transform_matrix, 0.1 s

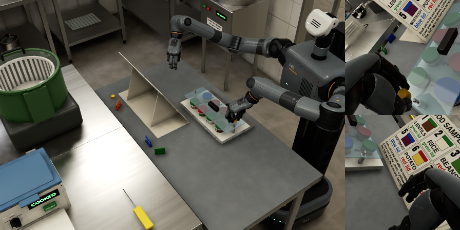R 522 -530 139, 0 0 -100, 70 71 0, 57, tips 17 9 124, 27 83 124, 6 83 125, -13 40 66. L 459 -24 120, 0 0 -100, -94 34 0, 12, tips 17 -33 123, 25 -62 124, 6 -62 124, -14 -43 56. Base. Camera 1240 1019 1349, -29 -67 -68, -90 43 -3
right matrix: -0.713 0.701 -0.002 0.522 0.701 0.713 -0.002 -0.530 0.000 -0.003 -1.000 0.139; gripper: 0.057; thumb: 0.017 0.009 0.124; index: 0.027 0.083 0.124; middle: 0.006 0.083 0.125; ring: -0.013 0.040 0.066
left matrix: -0.341 -0.940 0.005 0.459 -0.940 0.341 0.000 -0.024 -0.002 -0.004 -1.000 0.120; gripper: 0.012; thumb: 0.017 -0.033 0.123; index: 0.025 -0.062 0.124; middle: 0.006 -0.062 0.124; ring: -0.014 -0.043 0.056
base: 0.000 0.000 0.000

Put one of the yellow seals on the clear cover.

right matrix: -0.713 0.701 -0.003 0.522 0.701 0.713 -0.002 -0.529 0.000 -0.003 -1.000 0.139; ring: -0.013 0.040 0.067
left matrix: -0.344 -0.939 0.001 0.455 -0.939 0.344 -0.002 -0.026 0.001 -0.002 -1.000 0.107; gripper: 0.000; thumb: 0.017 -0.043 0.120; index: 0.025 -0.058 0.123; middle: 0.006 -0.056 0.122; ring: -0.013 -0.042 0.056
